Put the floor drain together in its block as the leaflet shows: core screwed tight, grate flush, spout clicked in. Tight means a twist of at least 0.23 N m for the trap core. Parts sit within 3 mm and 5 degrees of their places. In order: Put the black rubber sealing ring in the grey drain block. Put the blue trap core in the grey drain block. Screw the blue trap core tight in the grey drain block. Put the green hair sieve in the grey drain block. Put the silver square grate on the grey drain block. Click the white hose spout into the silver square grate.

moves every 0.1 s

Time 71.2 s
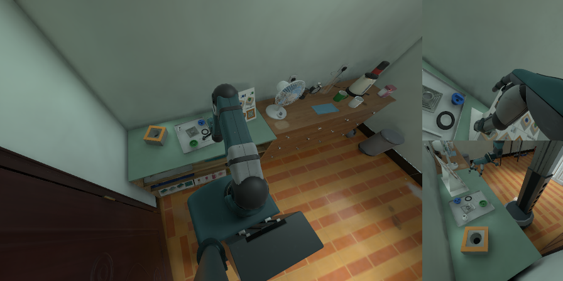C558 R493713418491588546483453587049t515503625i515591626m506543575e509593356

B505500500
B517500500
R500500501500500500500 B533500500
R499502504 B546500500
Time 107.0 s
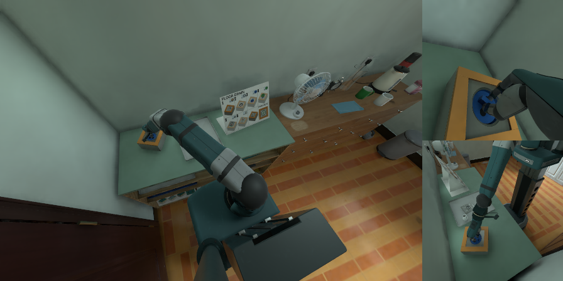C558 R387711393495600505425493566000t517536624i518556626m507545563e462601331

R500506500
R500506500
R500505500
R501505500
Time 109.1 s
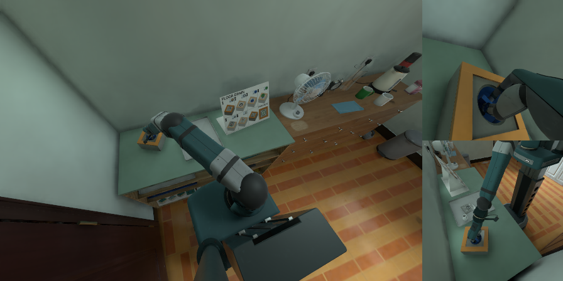C558 R386715393495600505425493566000t518535624i516556626m507545563e462605331

R502500499
R502500500
R502500501
R501500502t500522492
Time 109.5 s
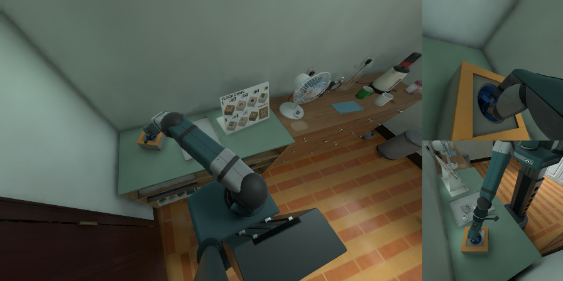C558 R387715393495600505425493566000t518535624i516556626m507545563e462604332

R500500502
R499500501
R498500500t499523491
R499501499
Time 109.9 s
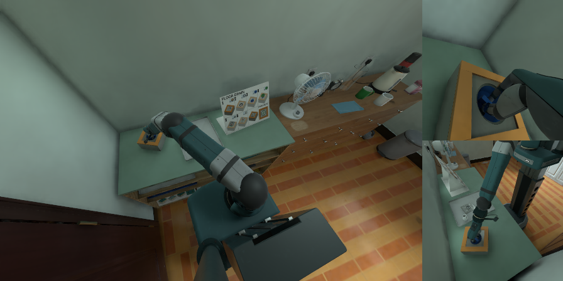C558 R387716393495600505425493566000t518535624i516556626m507545563e462605332

R500502499
R501504500
R501505500
R501506500
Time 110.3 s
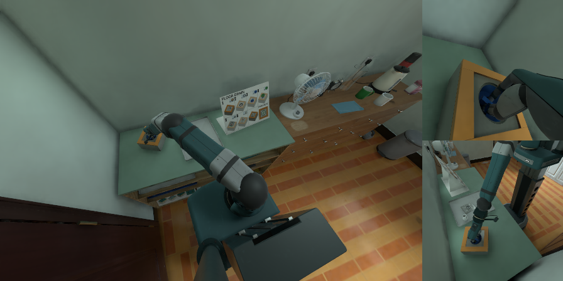C558 R387717393495600505425493566000t516535624i516556626m507545563e462606332

R500506500
hold
R500504501
R500500501
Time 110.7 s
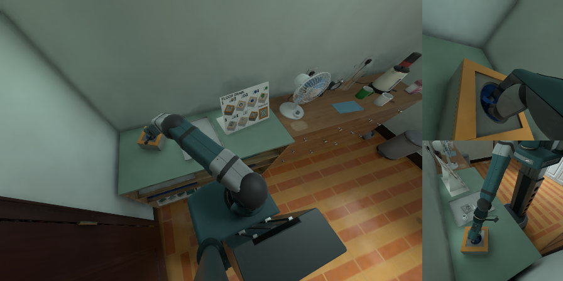C558 R386718393494600505425493566000t516535624i516556626m507545563e461607332

hold
R500501501
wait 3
R501501501t500512496i502487495
Rt500501500i500499500
Rt500498500i500502500
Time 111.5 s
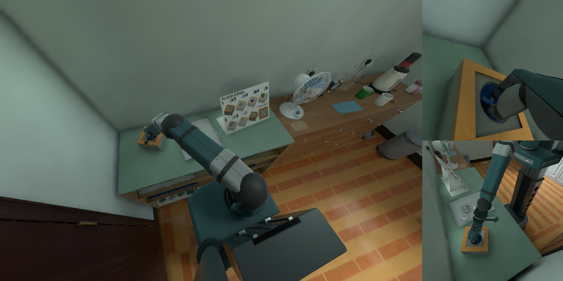C558 R387718393495600505425493566001t516535624i516557626m507545563e462607332

Rt500496500i500504500
Rt499493499i499509499m500500502
Rt499492500i499509499m500497504
Rt498492500i499505499m500500505
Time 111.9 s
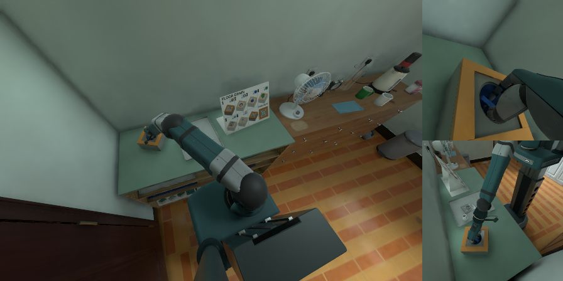C558 R387718393495600505425493566007t516531624i515563625m507543565e462607332

Rm500498505
Rt498491501i499503501m499500507
Rt498490501
Rm500501504
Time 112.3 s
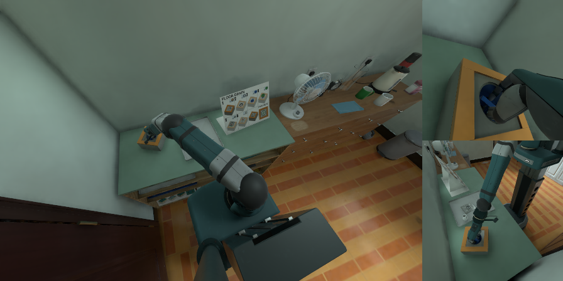C558 R387718393495600505425493566007t516531623i515563625m506543572e462607332

Rt497489501i499504501
Rt497489501m500500502
R501498498t497488501i499505501
R502493498
